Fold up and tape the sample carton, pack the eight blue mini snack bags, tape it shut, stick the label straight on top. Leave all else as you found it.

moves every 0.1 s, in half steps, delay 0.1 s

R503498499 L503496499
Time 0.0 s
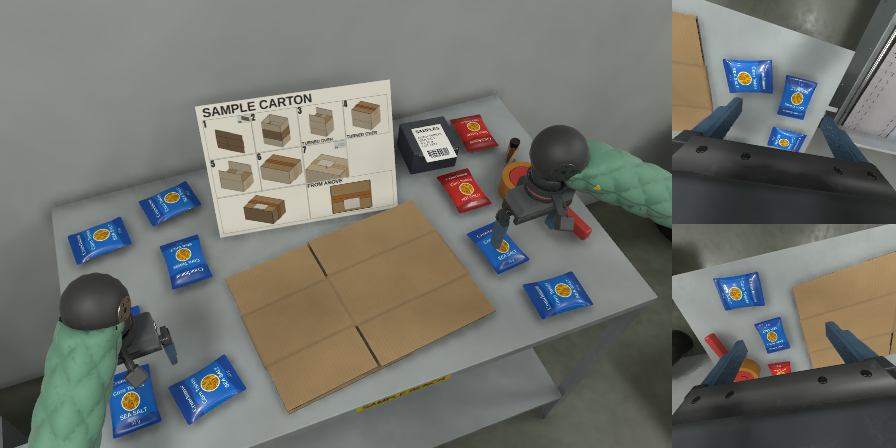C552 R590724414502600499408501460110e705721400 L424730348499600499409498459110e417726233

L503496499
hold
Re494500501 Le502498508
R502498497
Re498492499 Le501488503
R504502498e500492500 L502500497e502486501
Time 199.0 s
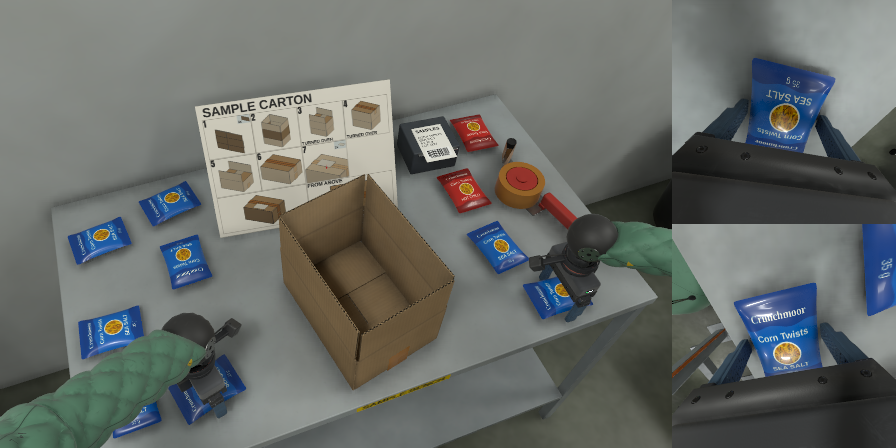C552 R622776413500600498468501595096e733691357 L444776359501600499559498419092e424634266

L501498498500500500497
R502498499499500502497
L502498499500500500497
R502496499500500500497 L502498499500500500500
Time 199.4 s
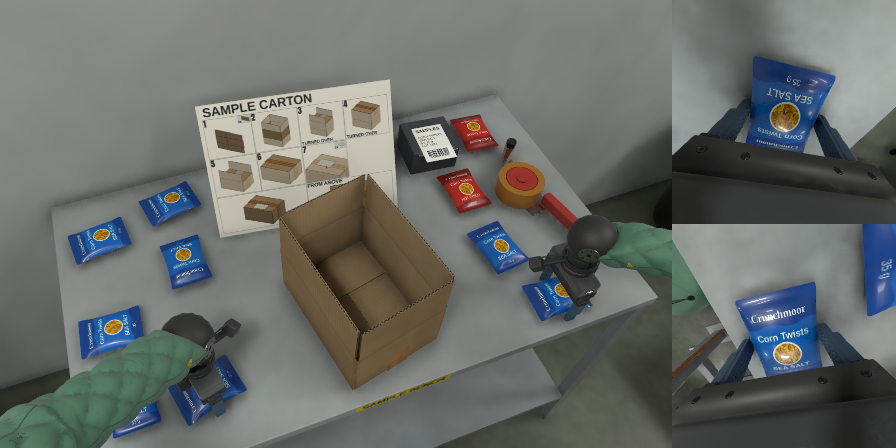C552 R622776413499600499468501595090e734691356 L443776359501600499559498419086e424634266

L502498499500500500497
R501498498500500500497
L501498498500500500497
R501498498500500500497
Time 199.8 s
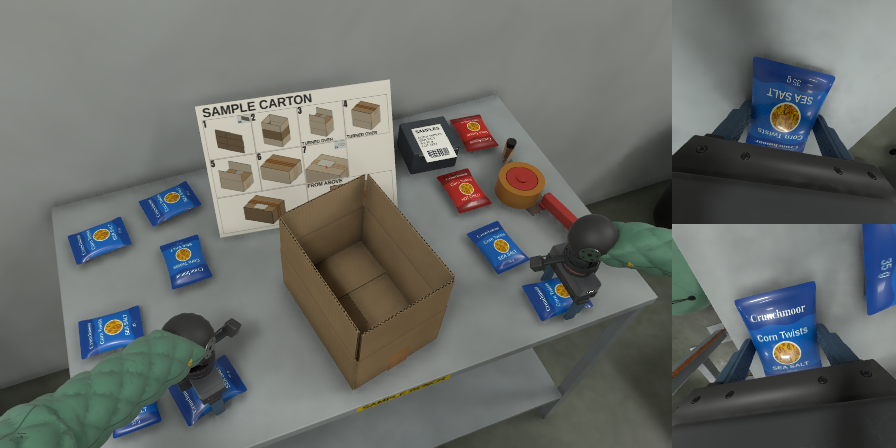C552 R622776412499600499468501595084e733691356 L443776359501600499559498419079e424634266

L501498498500500500497
R501496498500500500497
L502498499500500500497
R500498500500500500497
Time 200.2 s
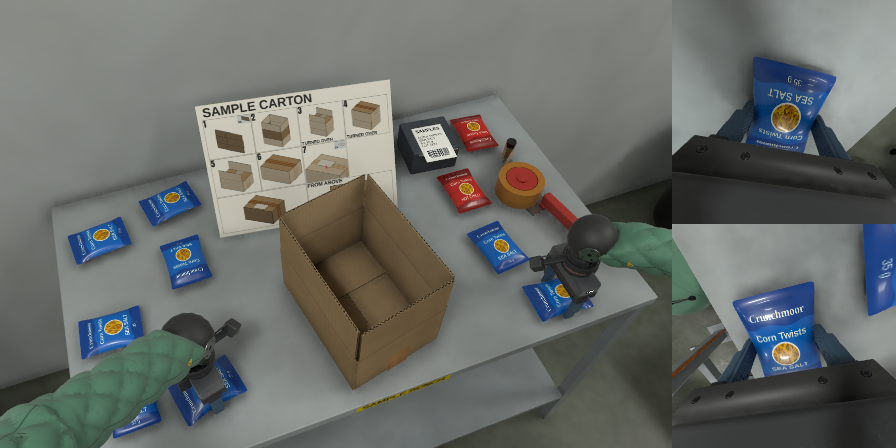C552 R622776412499600498468501595078e733691356 L443776359501600499559498419074e424634266

L502498499500500500497
R502498499500500500497
L501498498500500500497
R502498499502500501497
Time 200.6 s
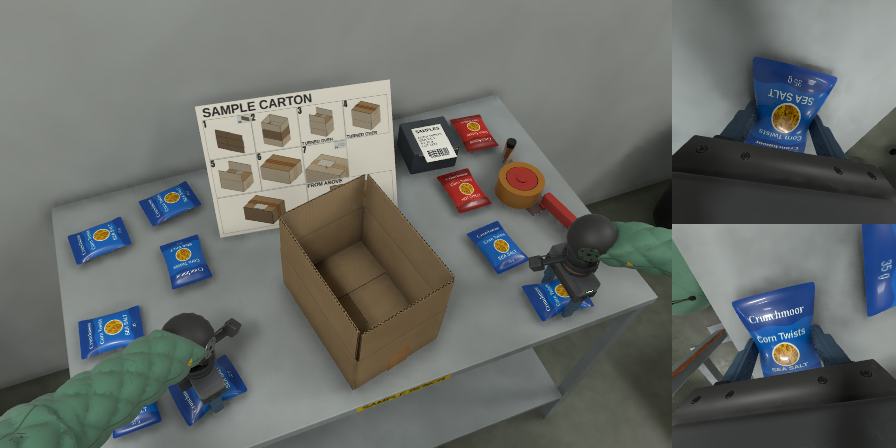C552 R622776412500600498468501595073e733691356 L444776359501600499559498419068e424634266

L501498498500500500497
R501498498500500500497
L501498498500500500497
R501496498500500500497
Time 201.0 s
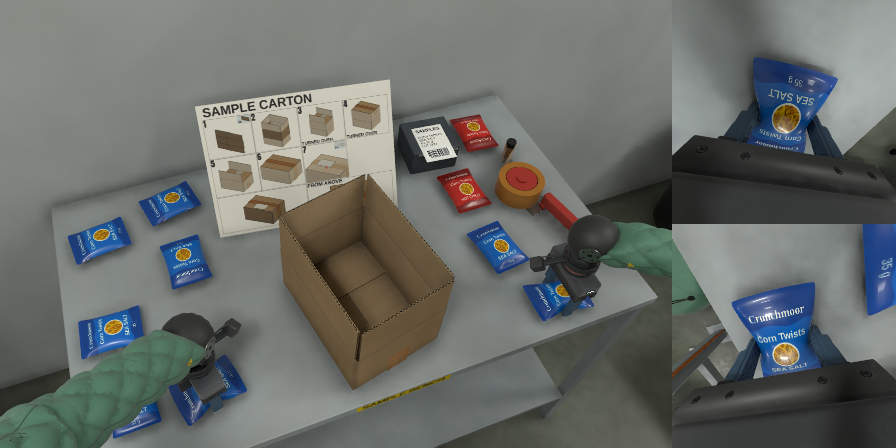C552 R622776412499600499468501595067e733691356 L444776358502600499559498419063e424634266

L502498499500500500497
R502498499500500500497
L502498499500500500497
R501498498500500500497
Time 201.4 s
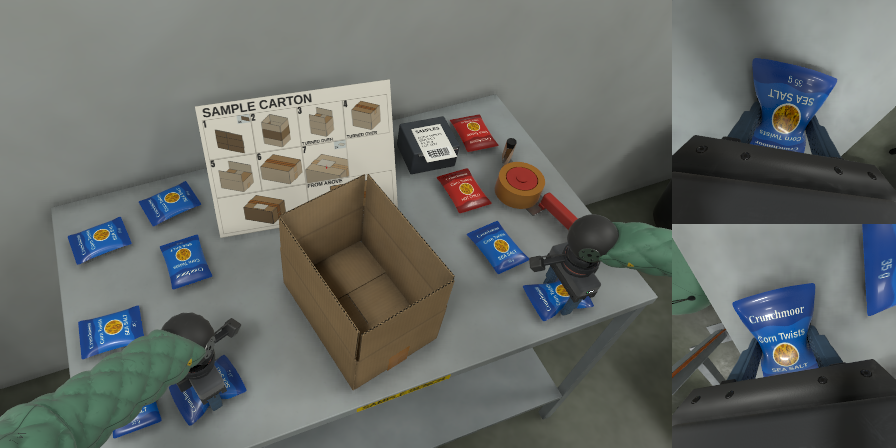C552 R622776412500600499468501595062e733691356 L443776358502600499559498419058e424634266

L501498498500500500497
R500498500500500500497
L501498498500500500497
R502498499500500500497
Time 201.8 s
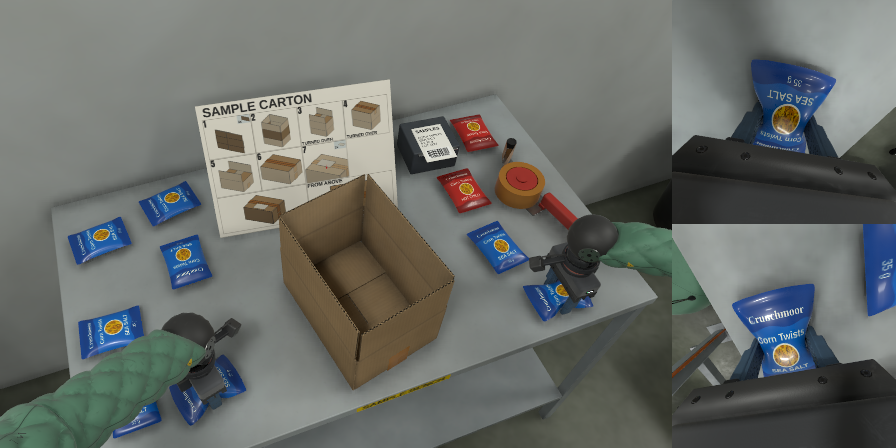C552 R622776413500600499468501595057e733691357 L443776358502600499559498419053e424634266

L502498499500500500497
R501496498500500500497
L502498499500500500497
R501498498500500500497
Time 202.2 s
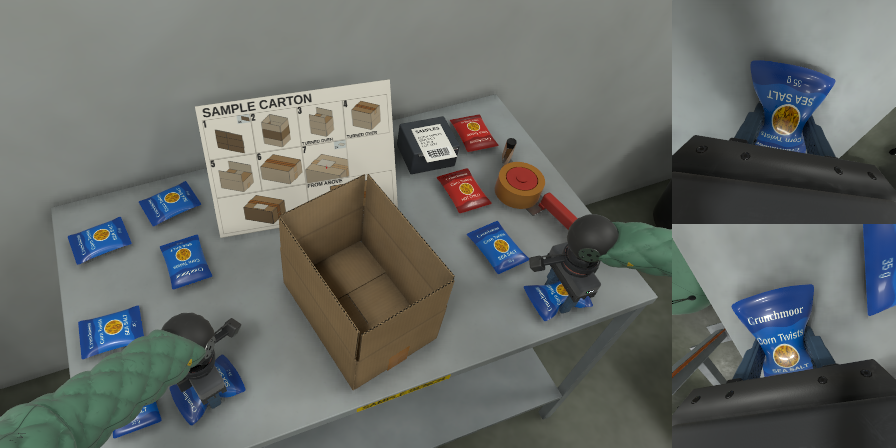C552 R622776412500600498468501595052e733691357 L443776358501600499559498419048e424634266

L501498498500500500497
R502498499502500501497
L501498498500500500497
R502498499500500500497
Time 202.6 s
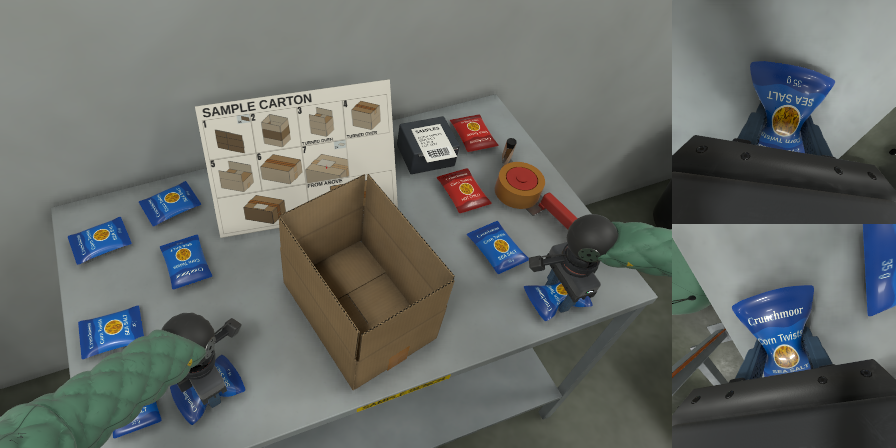C552 R622776412500600499468501595047e734691356 L444776359502600499559498419044e424634266

R501498498 L501498498500500500497
R500498500500500500497
L501498498500500500497
R501498498500500500497
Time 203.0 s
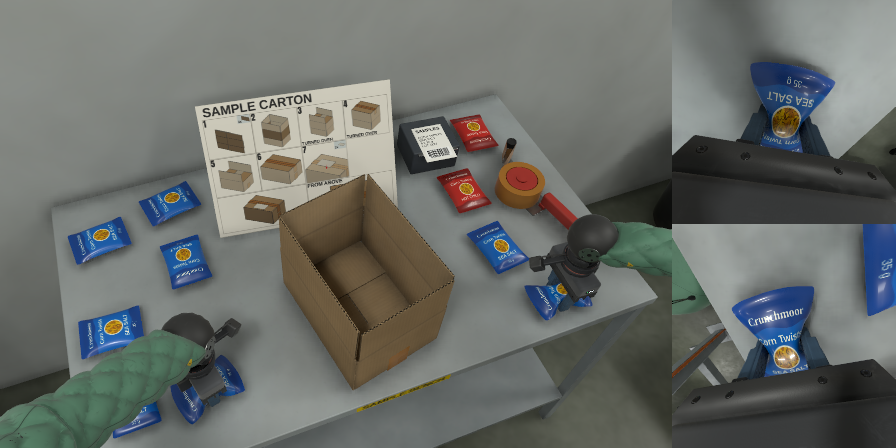C552 R622776413500600499468501595043e733691357 L443776358502600499559498419040e424634266

L502498499500500500497
R501498498500500500497
L502498499500500500497
R502498499500500500497
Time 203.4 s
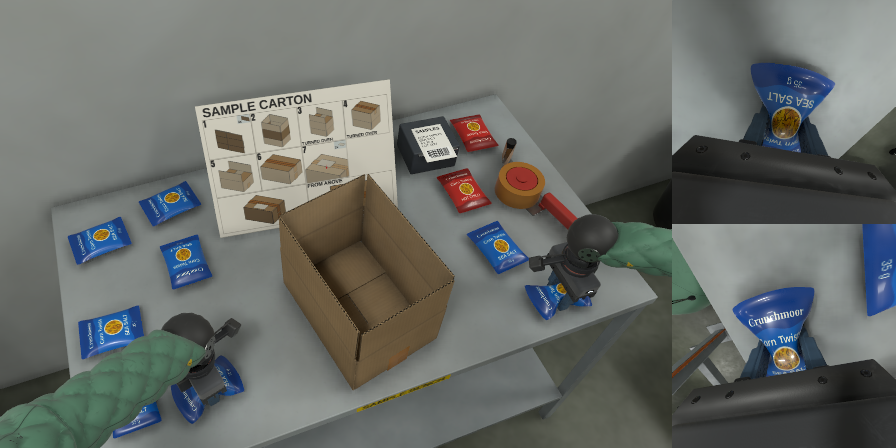C552 R622776412500600499468501595039e733691357 L443776358502600499559498419036e424634266

L501498498500500500497
R502498499500500500513 L501494498500500500514
L500484500
L500468500e500488508
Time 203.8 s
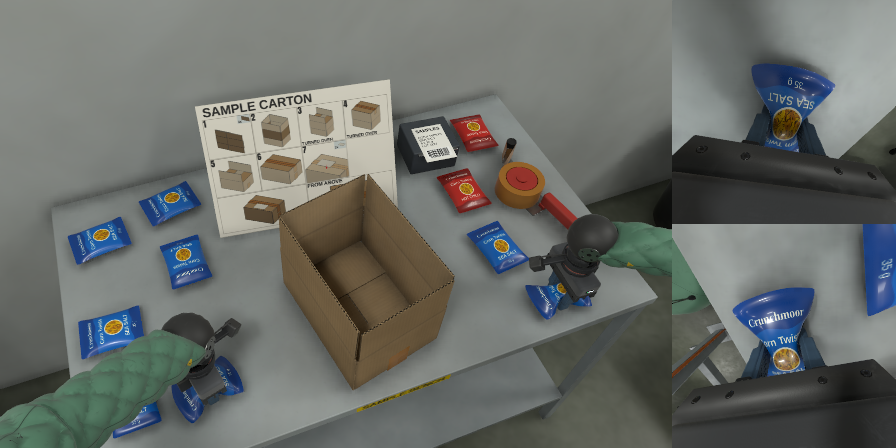C552 R622776412500600499468501595047e733691357 L443775358502600499559498419034e424634265

L502450501500498500500e497478503
L508436502500494500500e496472499
L517422507499486502500
L528416510501476504500
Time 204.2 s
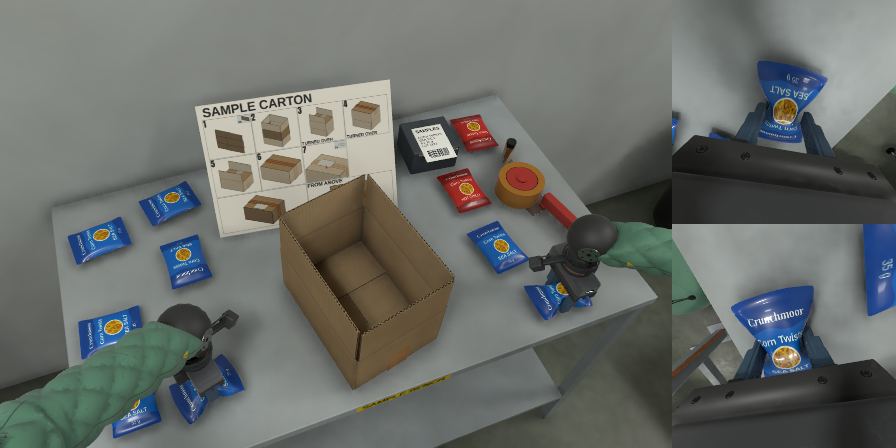C552 R622775413500600499468501595050e733691357 L444765359502600499561498421050e422627263

L534414511501470504500
L536418512501468504500
L538420512499466504500e502470515
L540424513499466504500e504470522
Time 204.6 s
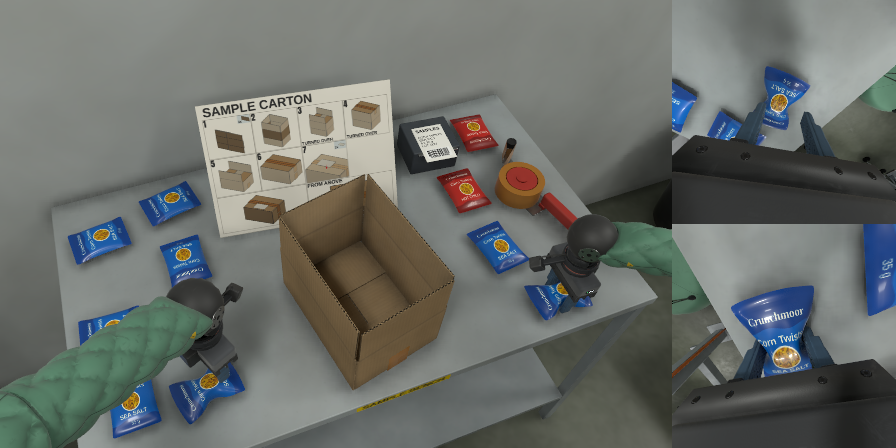C552 R622776412500600499468501595050e733691357 L450748362498600500577501436050e421620261

L541422515501468504500e504468522
L540422515501468504500
L538424514501468504500
L537426516501466504500
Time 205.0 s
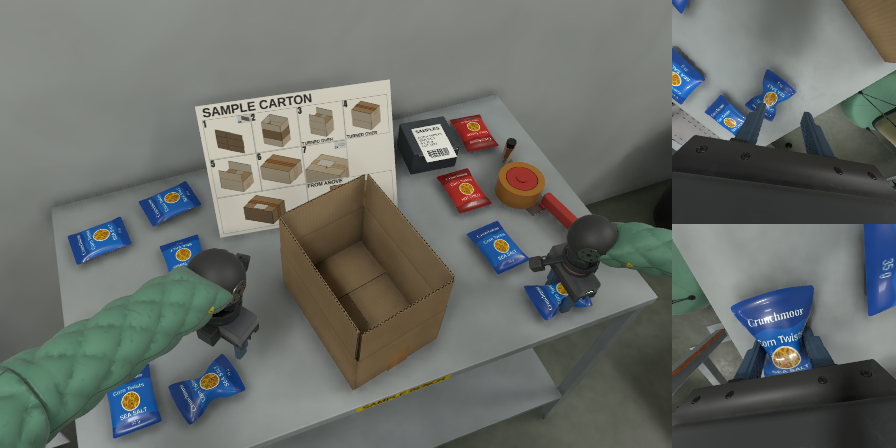C552 R623776412500600499468501595050e734692357 L458733365496600499590504456050e421613262

L540432515499466504500
L543436516499468502500
L551436520501468502500e515476543
L558444522501468504500
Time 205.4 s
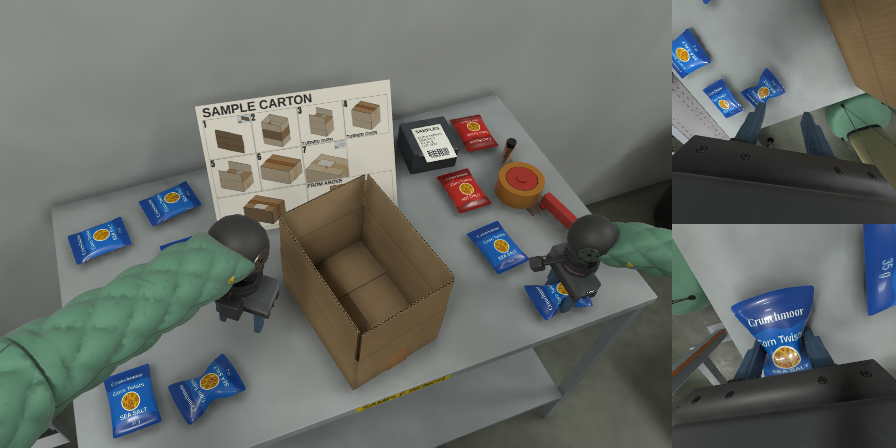C552 R622776412500600499468501595050e734692357 L466719368494600499597506478050e422608266

L564448525501466504500
L564458525501466504500
L566464524501468504500
L572468525501468504500e532490573
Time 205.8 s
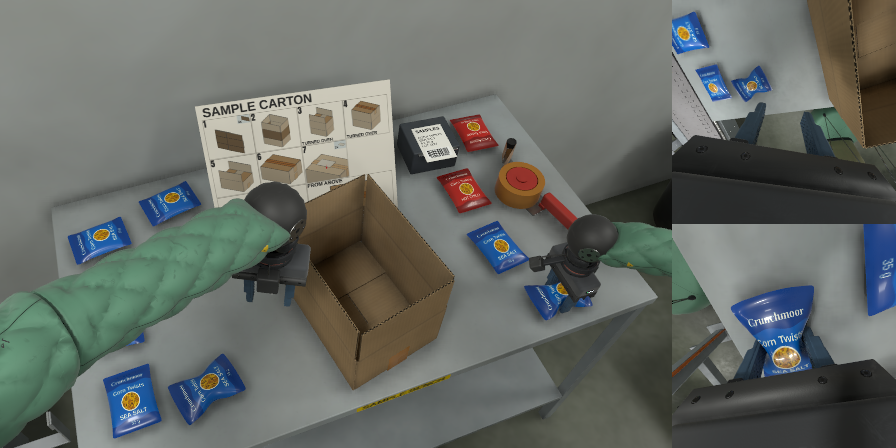C552 R623776412500600499468501595050e734691357 L479710373491600498600509502050e426604276

L577472529501468504500e537490578
L582472532501468504500e544492584
L585478531499468504500e544500582
Re490508499 L583480530501468504500e547502579
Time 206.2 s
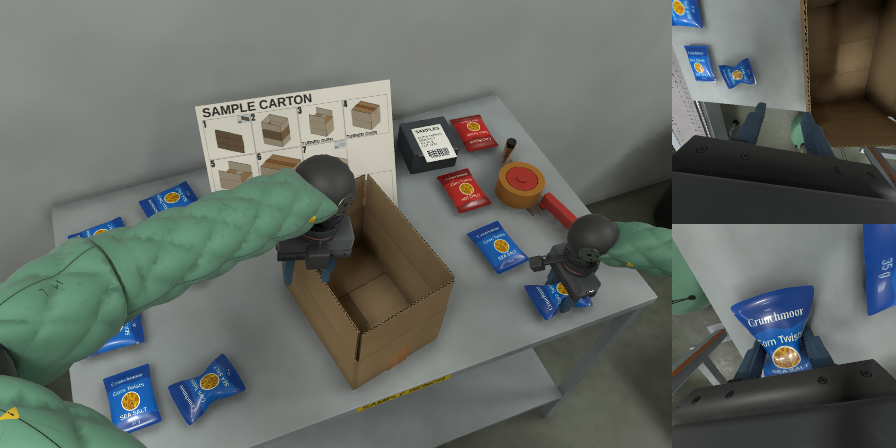C552 R623776412500600499468501595050e733691357 L495705380488599496596512525050e434602291

L585494531501466504500e551508582
L578516527501468502500e552520578
L569540522501472502500
L552564516501480502500
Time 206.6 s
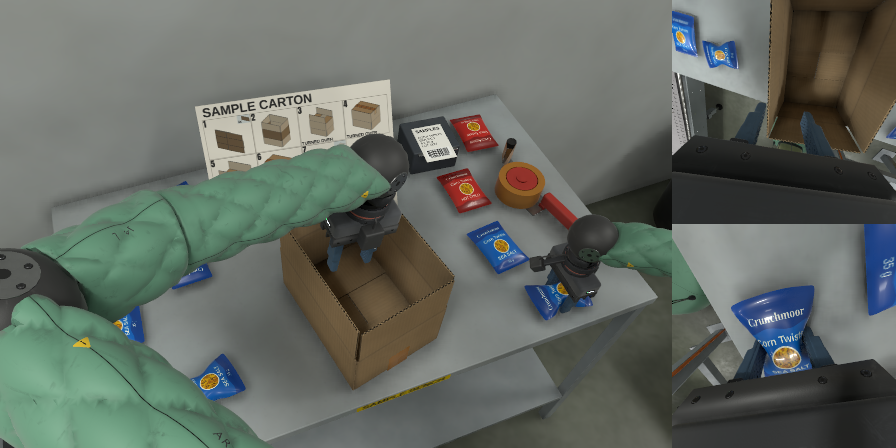C552 R623776413500600499468501595050e733692356 L512705386487599493587515547050e443604306

L528580505500488500500
L513588499
L501590496e520558524
L502590494502500501500e522556525
